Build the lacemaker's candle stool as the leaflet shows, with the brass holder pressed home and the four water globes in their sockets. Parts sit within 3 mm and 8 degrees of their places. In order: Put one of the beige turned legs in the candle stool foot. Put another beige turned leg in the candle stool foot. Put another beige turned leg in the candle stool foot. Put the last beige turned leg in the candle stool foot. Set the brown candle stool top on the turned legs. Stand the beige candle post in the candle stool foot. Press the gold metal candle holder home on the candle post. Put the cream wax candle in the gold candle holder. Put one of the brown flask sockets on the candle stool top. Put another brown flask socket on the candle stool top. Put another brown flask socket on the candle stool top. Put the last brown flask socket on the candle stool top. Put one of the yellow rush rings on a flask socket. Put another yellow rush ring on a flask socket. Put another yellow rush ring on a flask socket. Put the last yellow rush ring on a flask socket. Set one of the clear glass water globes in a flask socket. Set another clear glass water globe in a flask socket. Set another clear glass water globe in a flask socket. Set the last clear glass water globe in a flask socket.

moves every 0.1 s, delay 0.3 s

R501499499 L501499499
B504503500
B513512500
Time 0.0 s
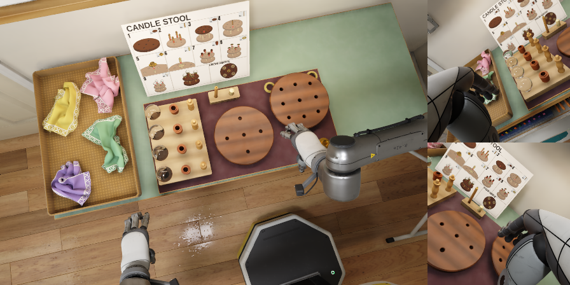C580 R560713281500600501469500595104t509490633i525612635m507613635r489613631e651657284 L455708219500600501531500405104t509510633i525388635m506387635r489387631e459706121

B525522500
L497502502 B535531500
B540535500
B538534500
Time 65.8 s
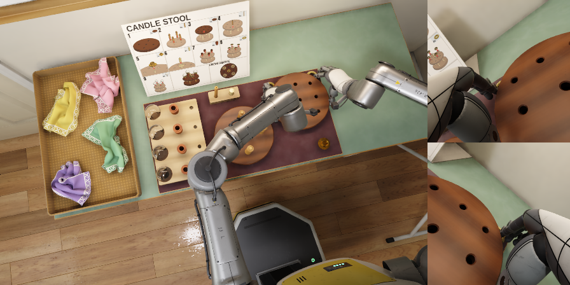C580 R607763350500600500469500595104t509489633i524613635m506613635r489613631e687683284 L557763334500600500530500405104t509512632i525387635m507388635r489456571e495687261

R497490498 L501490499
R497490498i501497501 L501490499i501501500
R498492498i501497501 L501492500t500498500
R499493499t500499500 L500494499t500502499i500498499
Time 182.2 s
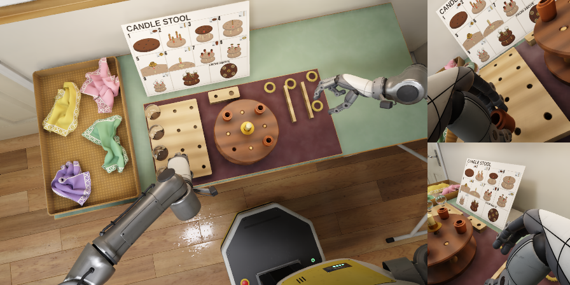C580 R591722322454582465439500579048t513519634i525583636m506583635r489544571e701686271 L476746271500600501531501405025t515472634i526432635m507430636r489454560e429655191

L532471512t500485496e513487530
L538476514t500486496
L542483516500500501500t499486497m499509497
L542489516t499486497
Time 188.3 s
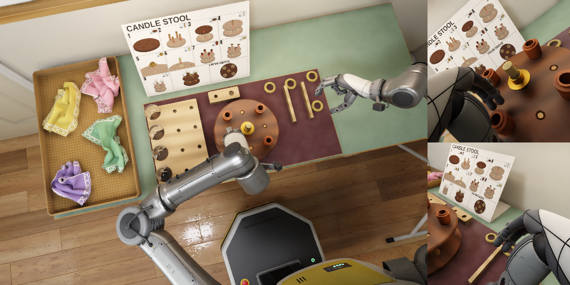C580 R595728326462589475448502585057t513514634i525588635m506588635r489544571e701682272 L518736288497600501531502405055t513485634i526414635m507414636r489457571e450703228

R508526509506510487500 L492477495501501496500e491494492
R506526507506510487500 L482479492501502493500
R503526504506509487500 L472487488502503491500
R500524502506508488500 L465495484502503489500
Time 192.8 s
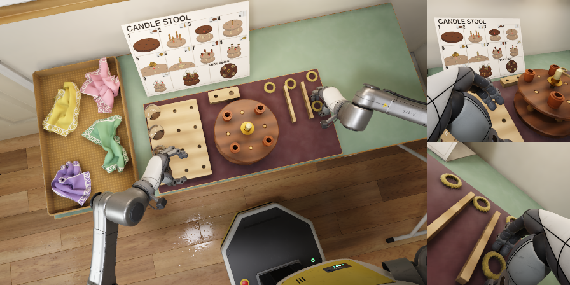C580 R602767335500600502479498598044t513518634i525578636m507578635r489544571e688692281 L476725270561579507511500401055t513485634i526414635m507414636r489457571e430710160

Rt500501500i500495500
Rt500503499i500499499m500498499
Rt501508499i500498499m500495499r500500499
Rt501512499i500497499m500495499r500500497
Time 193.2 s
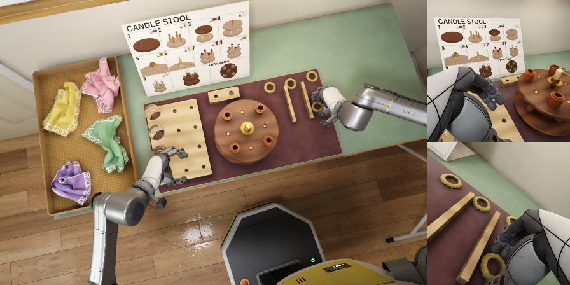C580 R602766335500600502479498598037t513520634i525572636m507574636r489544571e688692281 L476725270561579507511500401055t513485634i526414635m507414636r489457571e430710160

Rt501511499
R501499499t501509499r500500497
R500497500t501508498i499496499r500500497
R500494500t501508498r500500497
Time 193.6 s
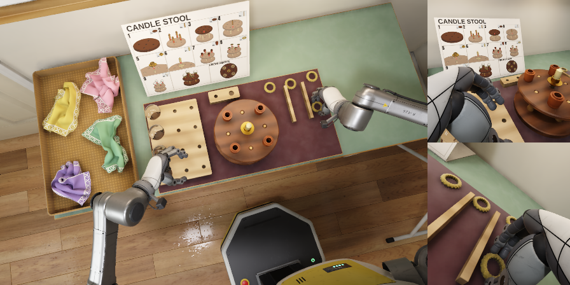C580 R602766335500600502479498598035t514521634i526572635m507573636r489544569e688692281 L476725270561579507511500401055t513485634i526414635m507414636r489457571e430710160

R501491499t500507499i499497499r500501497
R501490499t500507499
R501489499t500507499
R500489499t501507499r500501499
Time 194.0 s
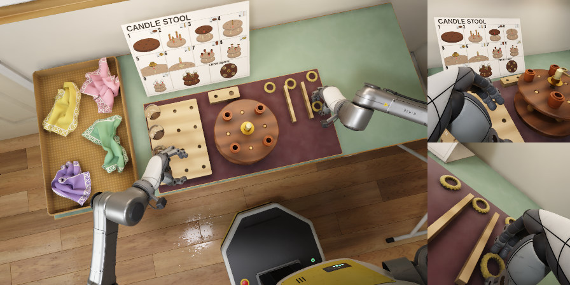C580 R602765335500600502479498598035t514521634i526572635m507573636r489544565e688691281 L476725270561579507511500401055t513485634i526414635m507414636r489457571e430710160

R501489499
R501491500
hold
hold
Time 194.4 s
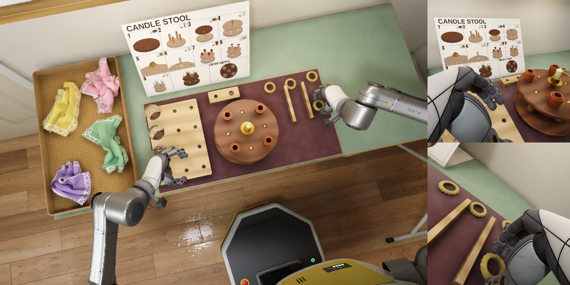C580 R602761335500600502479498598035t514521634i525572635m507573636r489545564e688689281 L476725270561579507511500401055t513485634i526414635m507414636r489457571e430710160

hold
R500497498
R499495498
R499490498
R498486497
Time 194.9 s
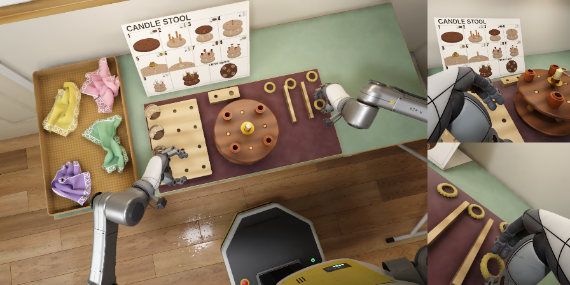C580 R602759335500600502479498598035t514521634i525572635m507573636r489546563e689688281 L476725270561579507511500401055t513485634i526414635m507414636r489457571e430710160

R497481497
R496478496
R496473496
R495468495
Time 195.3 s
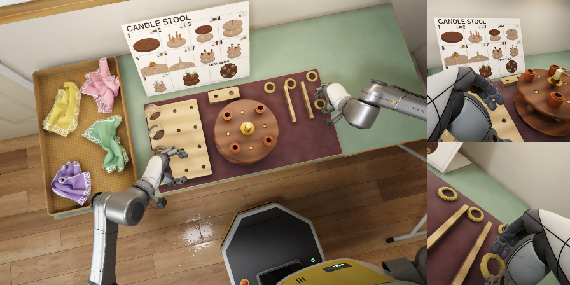C580 R601756334500600502479498598035t514521634i525572635m507573636r489546563e689686282 L476725270561579507511500401055t513485634i526414635m507414636r489457571e430710160

R492464493
R490462491500500500500
R483462486t500508499
R476464481t500508499
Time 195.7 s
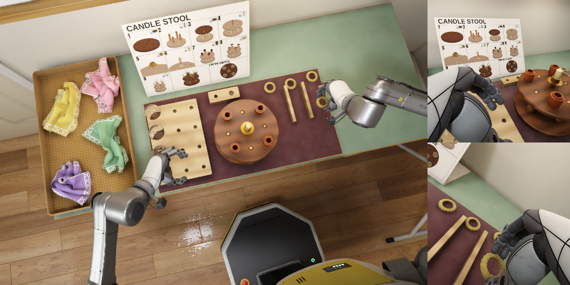C580 R600747333500600502479498598035t514521634i525572635m507573636r489546563e689681282 L476725270561579507511500401055t513485634i526414635m507414636r489457571e430710160

R469473475500500500500t500508499
R465481471501500500500t500508499
R462489469t500508499
R461493468t500508499
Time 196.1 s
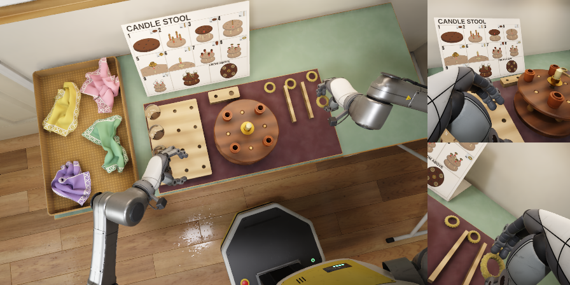C580 R594731329499600503479497598035t514521634i525572635m507573636r489546563e685675285 L476725270561579507511500401055t513485634i526414635m507414636r489457571e430710160

R461496468t500508499m500496498
R461496468t500508499
R461497470501500500500t500508499
R461497472t500508499
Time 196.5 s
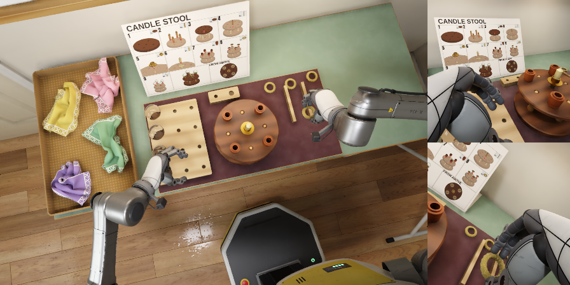C580 R577724315499600504479496598035t514521634i525572635m507573636r489546563e670674293 L476725270561579507511500401055t513485634i526414635m507414636r489457571e430710160

R459498474t500508499 L501499499
R457498477501499500500t500508499e445492508
R456498480t500508499e445485504
R456498483501500500500t500508499
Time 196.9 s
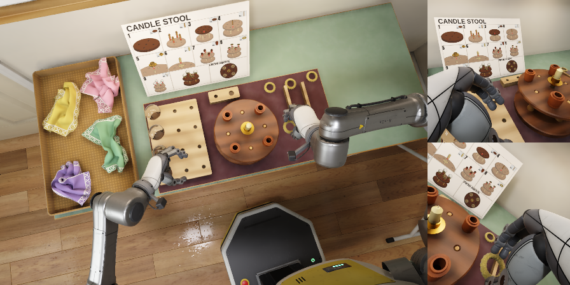C580 R560723303499600505479495598035t514521634i525572635m507573635r489546563e650675299 L476725270561579507511500401055t513485634i526414635m507414636r489457571e430710160

R457499485t500508499e449486497
R460500487t500508499
R464499489t500508499
R469499490t500508499
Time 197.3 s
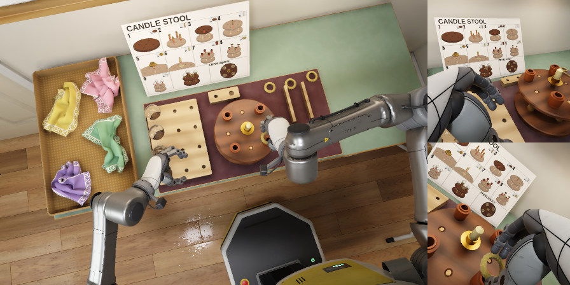C580 R544723295500600506479494598035t514522634i525572635m507573635r489546563e627671301 L475725270561579507511500401055t513485634i526414635m507414636r489457571e430709160

R474501492t500508499
R479503494501500501500t500508499
R486507497t500507499
R492509499t500507499
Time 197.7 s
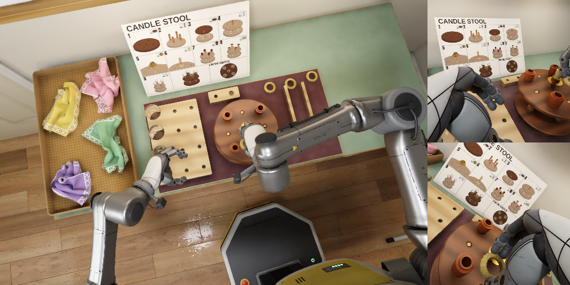C580 R527723290500600506479494598034t514522634i525572635m507573635r489546563e610668298 L475725270561579507511500401055t513485634i526414635m507414636r489457571e430710160

R497508500t500507499i500497500
R500505500t499507499
Rt499507499
Rt500507498i500497499m499496499
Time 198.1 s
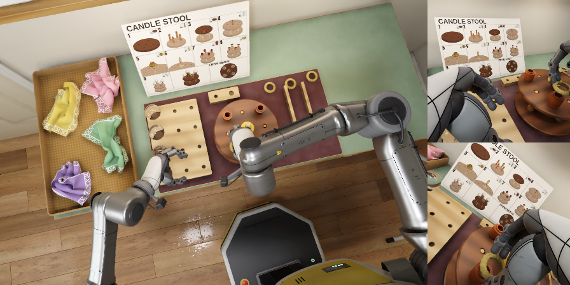C580 R518726288500600507479494598034t514522634i525572635m507573635r489546563e603669296 L475725270561579507511500401055t513485634i526414635m507414636r489457571e430710160

Rt500508498
Rt499507499m500495499
Rt499507500
R502501499500500501500t499507499
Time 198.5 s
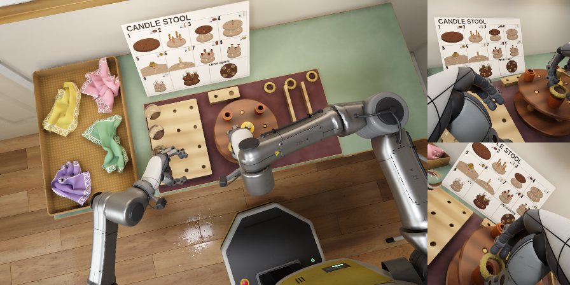C580 R518727288500600507479493598033t514522634i526571635m507573635r489546563e603670296 L476725270561579507511500401055t513485634i526414635m507414636r489457571e430710160

R503502499499500503500t499508499r500500499
R503502499498500504500t499508498
R503502499498500504500t499508499m499494498
R502503499t499508499
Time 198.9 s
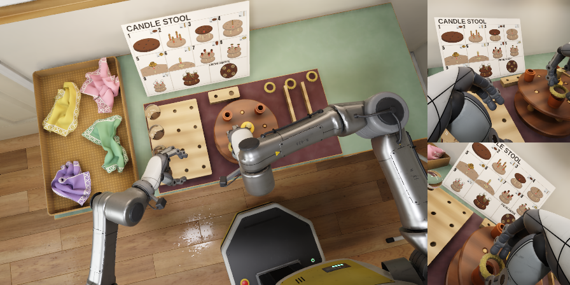C580 R518728288499600507479493598032t514523634i526570635m507573636r489546563e603670296 L476725270561579507511500401055t513485634i526414635m507414636r489457571e430710160

R501503499t499508499i499497500
R501503499t499508499r500501499
R501502499t499508499
R502503499t500507499i500497500m500495499
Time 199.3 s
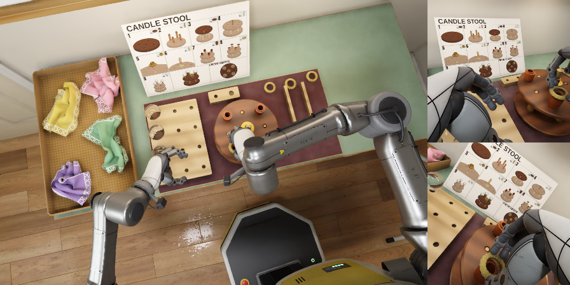C580 R518729288494600504479495598032t514523634i526570635m506573636r489545562e606672297 L476725270561579507511500401055t513485634i526414635m507414636r489457571e430710160

R502504499t500507499m500494499
Rt500507499r500499501
Rt500507498i500498499
hold
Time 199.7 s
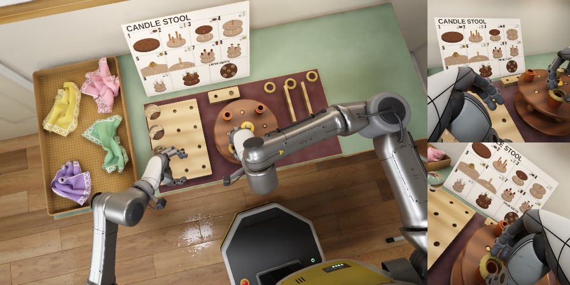C580 R518730288494600504479495598028t514526634i525568635m506572635r489546561e606673297 L476725270561579507511500401055t513485634i526414635m507414636r489457571e430710160

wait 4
Rt500505500i500499500m500496499
R501502499t500502500m500498500
Rt500500499i500501500m500501500
R502501499t500499500
R502498499t500499500i500501500m500501500
R502494499t500499500i500502500m500502500
R501486499t499497500i500504500m500504500
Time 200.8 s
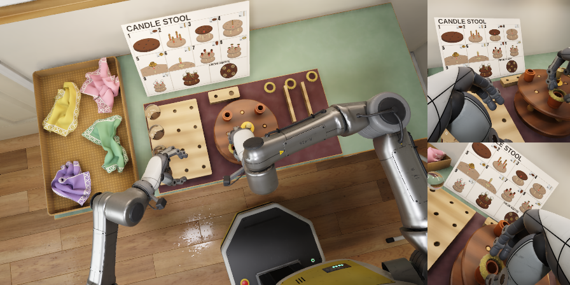C580 R518730288494600504479495598028t514525634i526567635m507572636r489545562e605673297 L476725270561579507511500401055t513485634i526414635m507414636r489457571e430710160

R502479499t499494500i500510500m500509500r500499503
R503472502t498491500i500514500m500510499r500499506
R506470508t498490500i500514500m500511499r500499506
R514477521500498500500m500507500r500499505
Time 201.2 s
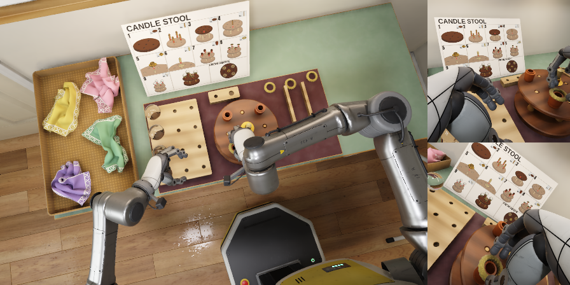C580 R518728288494600504479495598033t514523634i526570635m507574636r489545562e606671297 L476725270561579507511500401055t513485634i526414635m507414636r489457571e430710160

R521487533500496500500t500498500r500499503
R526496540500495500500t500501500
R527499541500494499500t500502500r500500501
R526501541500493499500
